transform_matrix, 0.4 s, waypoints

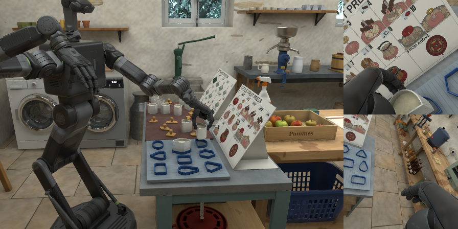R 371 -362 362, 0 0 -100, 100 0 0, 96, tips 15 -12 123, 21 106 124, 4 106 125, -13 107 122, -28 104 102. L 649 95 106, 0 0 -100, -87 -50 0, 39, tips 15 -18 124, 24 -73 125, 6 -73 125, -10 -43 56, -22 -42 51. Base. Camera 1076 -1095 587, -42 85 -32, 90 44 0
right matrix: 0.000 1.000 -0.002 0.371 1.000 0.000 0.000 -0.362 0.000 -0.002 -1.000 0.362; gripper: 0.096; thumb: 0.015 -0.012 0.123; index: 0.021 0.106 0.124; middle: 0.004 0.106 0.125; ring: -0.013 0.107 0.122; little: -0.028 0.104 0.102
left matrix: 0.496 -0.868 -0.005 0.649 -0.868 -0.496 0.003 0.095 -0.005 0.002 -1.000 0.106; gripper: 0.039; thumb: 0.015 -0.018 0.124; index: 0.024 -0.073 0.125; middle: 0.006 -0.073 0.125; ring: -0.010 -0.043 0.056; little: -0.022 -0.042 0.051
base: 0.000 0.000 0.000

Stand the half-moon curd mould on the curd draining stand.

right matrix: 0.000 1.000 -0.001 0.371 1.000 0.000 -0.001 -0.361 -0.001 -0.001 -1.000 0.362
left matrix: 0.511 -0.860 -0.006 0.652 -0.860 -0.511 0.004 0.093 -0.007 0.003 -1.000 0.086; gripper: 0.025; thumb: 0.017 -0.038 0.120; index: 0.023 -0.063 0.123; middle: 0.007 -0.064 0.122; little: -0.021 -0.041 0.052
